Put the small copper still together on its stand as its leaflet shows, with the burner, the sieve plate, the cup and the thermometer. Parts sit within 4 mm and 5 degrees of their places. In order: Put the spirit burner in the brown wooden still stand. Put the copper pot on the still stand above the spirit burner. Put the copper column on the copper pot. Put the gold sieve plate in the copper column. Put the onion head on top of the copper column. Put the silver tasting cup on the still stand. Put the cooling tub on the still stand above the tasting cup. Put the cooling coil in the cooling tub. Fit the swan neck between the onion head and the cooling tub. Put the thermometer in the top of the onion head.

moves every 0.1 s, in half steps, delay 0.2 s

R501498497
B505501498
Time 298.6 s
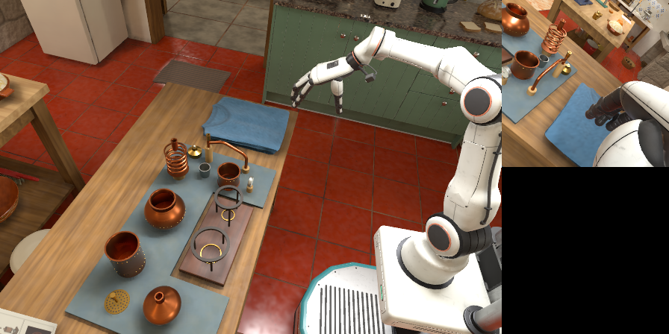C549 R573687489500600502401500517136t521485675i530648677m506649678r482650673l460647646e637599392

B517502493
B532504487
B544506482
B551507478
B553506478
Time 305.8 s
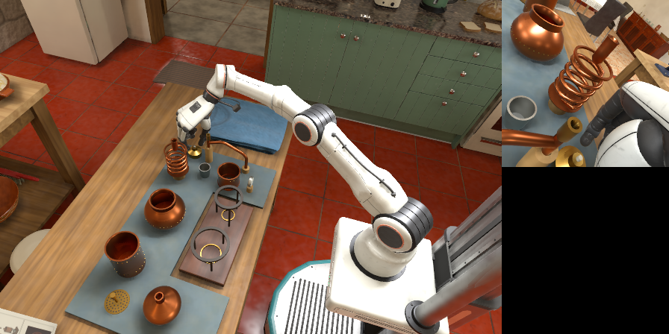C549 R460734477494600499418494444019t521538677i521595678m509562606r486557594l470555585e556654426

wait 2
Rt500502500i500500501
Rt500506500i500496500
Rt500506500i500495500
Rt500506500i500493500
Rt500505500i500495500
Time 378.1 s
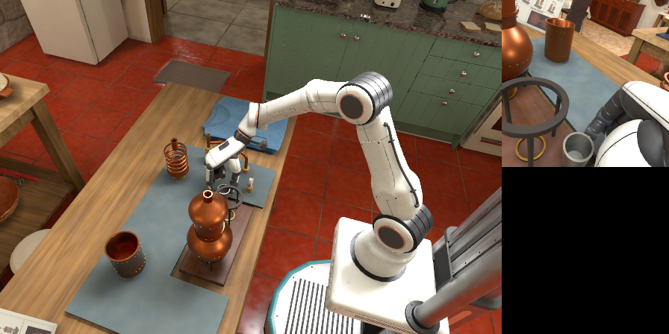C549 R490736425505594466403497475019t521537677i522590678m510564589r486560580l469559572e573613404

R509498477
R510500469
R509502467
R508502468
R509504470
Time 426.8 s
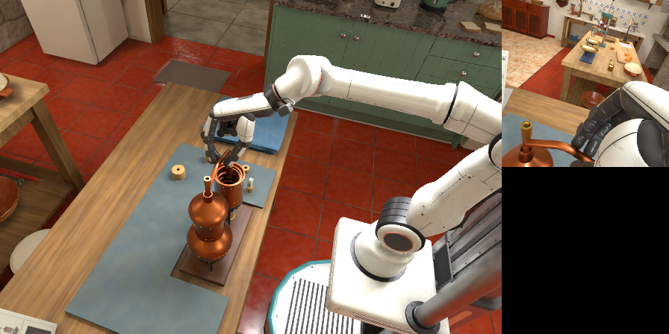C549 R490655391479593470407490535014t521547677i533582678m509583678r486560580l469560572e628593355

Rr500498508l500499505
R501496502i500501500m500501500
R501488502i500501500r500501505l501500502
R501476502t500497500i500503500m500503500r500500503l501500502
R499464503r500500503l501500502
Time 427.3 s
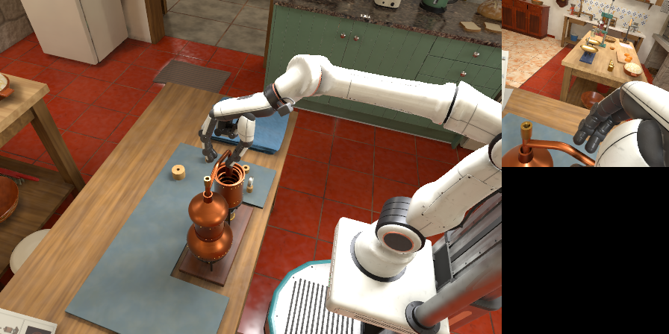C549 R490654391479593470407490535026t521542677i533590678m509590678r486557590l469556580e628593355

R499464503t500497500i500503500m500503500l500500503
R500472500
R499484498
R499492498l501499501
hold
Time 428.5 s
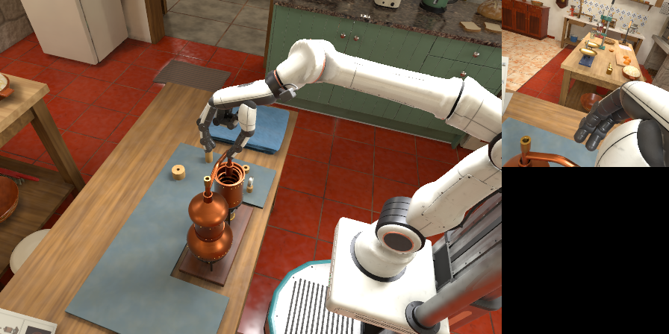C549 R490646391479593470407490535033t521539677i533594678m509594678r486557594l470555585e628593354

R539520565518500490500
R545532574521500488500
R544544576519500489500
R541554579519500489500
R535560570519500489500
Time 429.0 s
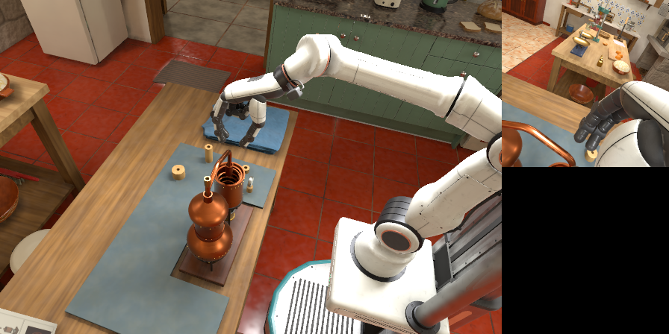C549 R499652407485597483406491533033t521539677i533594678m509594678r486557594l470555585e627593353

R531566561519500489500
R528574556518500490500
R526580553514500493500t501501500
R524590546512500492500i500499500m500499500
R523596538510500493500
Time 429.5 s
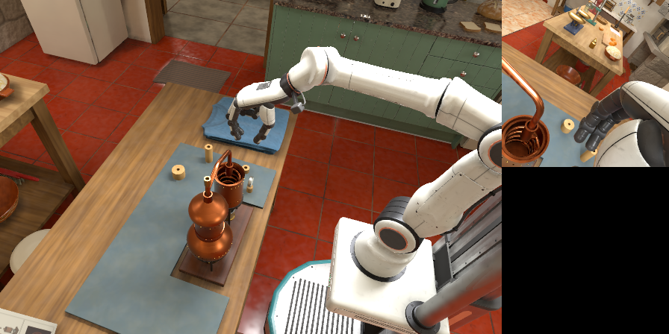C549 R509669427494600499405494532033t521539677i533594678m509594678r486557594l470555585e623593354

R516600528509500496500
R510602518
R504602507504500499500
R504600499
R502588496
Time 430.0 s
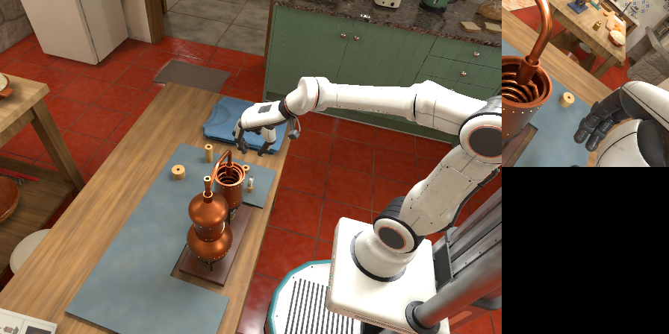C549 R514695437499600506405497531032t522540677i533593678m509593678r486557594l470555585e616592360

R501574497
R500550500
R502530499
R501512497
hold
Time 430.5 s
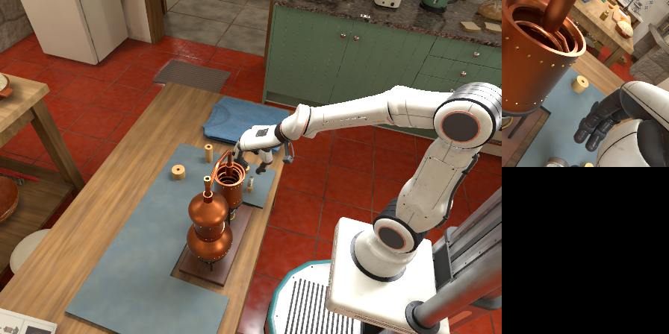C549 R514717437499600507405497531032t522540677i533593678m509593678r486557594l470555585e607592368

hold
hold
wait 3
R499500498
hold
R500498500
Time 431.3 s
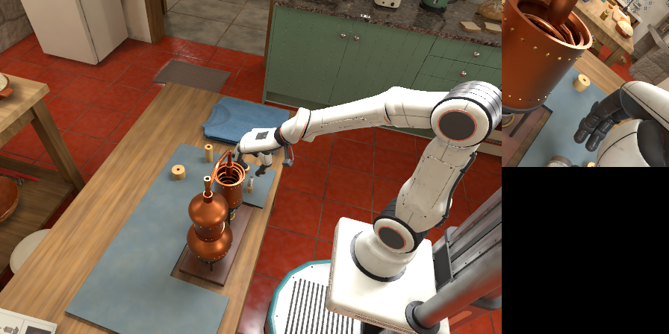C549 R514719437499600508405496531032t522540677i533593678m509593678r486557594l470555585e607592369

hold
R500500500
R502508499
R502516496
R504524495
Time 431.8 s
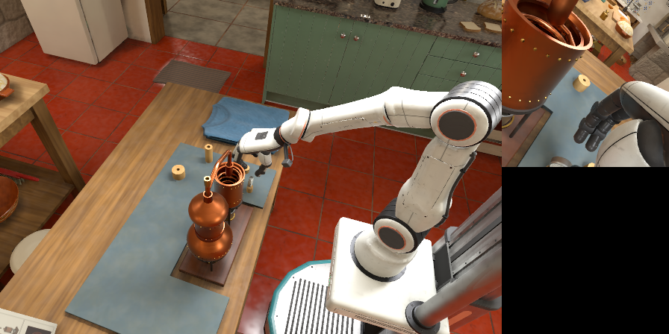C549 R514719437498600508405496531032t522540677i533593678m509593678r486557594l470555585e607592369

R504530495
R502536496
R501536497
R501526497
R501516497
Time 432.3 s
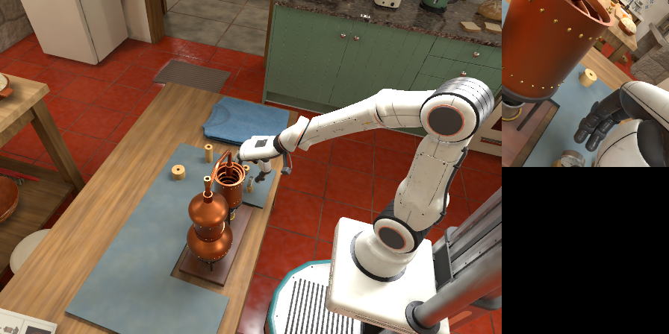C549 R514728436499600508405496531032t522540677i533593678m509593678r486557594l470555585e603593372

hold
R500502500
hold
hold
hold
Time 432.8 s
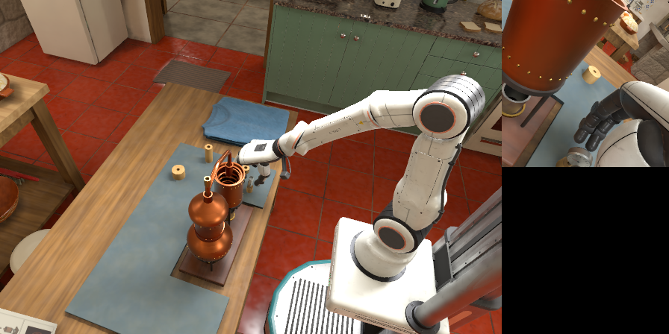C549 R514731435499600508405496531032t522540677i533593678m509593678r486557594l470555585e601593375

R502498499t500505500i500496500m500495500
hold
Ri500495500m500495500
Rt500504500i500495500m500495500
Rt500504500i500495500m500495500
Rt500504500i500495500m500495500
Rt499504500i500495500m500495500
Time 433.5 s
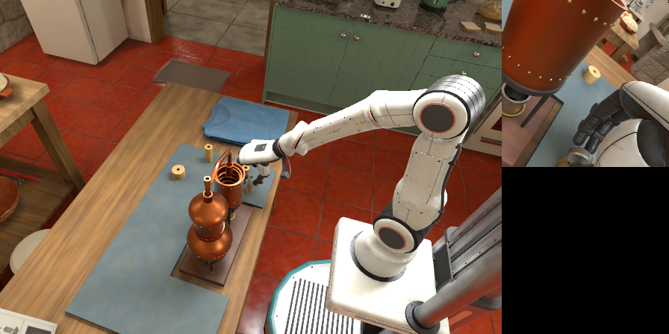C549 R514731435499600508405496531021t522545677i533588678m509587678r486557594l470555585e601593375

Rt499504500i500495500m500495500
Rt500504500i500495500m500495500
Rt500501500i500499500m500499500
Rt501505498i500499499m500499499r500500499l500500499
Rt501509497i499498499m500497498r500500496l500501497
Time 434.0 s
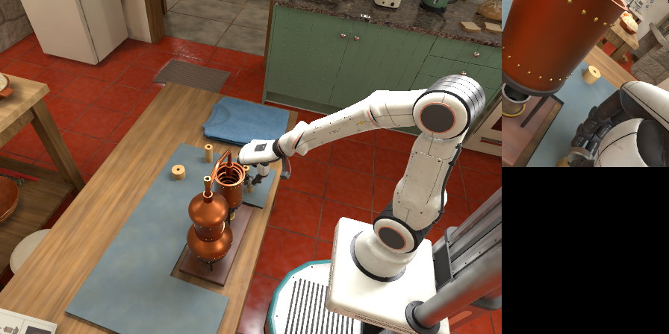C549 R514731435499600508405496531009t521550677i534581678m509580678r486557594l470555585e601593375

Rt501511496i499496498m500496497l501501496
Ri499495498r500500496l501501496
Rt500509498i499494498m500495498r500500496l501501496
Rr500500496
Rr500501496l500501497
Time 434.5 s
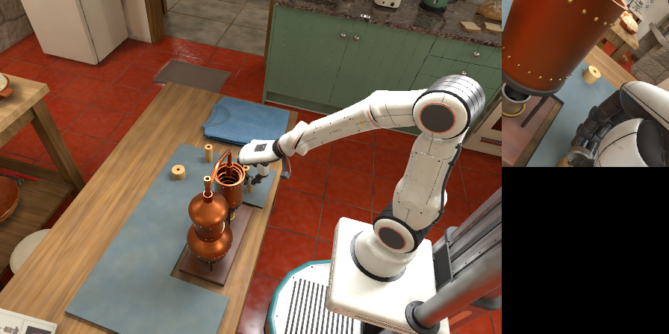C549 R514731435499600508405496531008t522552676i534581678m509580677r486557590l470556581e601593375

Rt501510497r500501496l500501497
hold
R500496500i499496499r500501496l500501497
R500486500
R500468500
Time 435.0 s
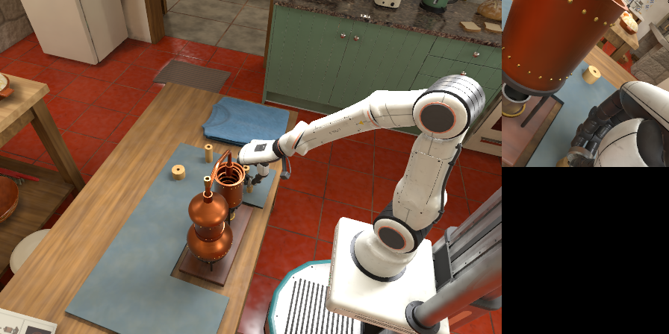C549 R514731435499600508405496531008t521551677i534580678m509580678r486558584l470558576e601593375

R500456500i499495498r499502498l500501498
R500454500
R499466498
R500484500r500502499
hold
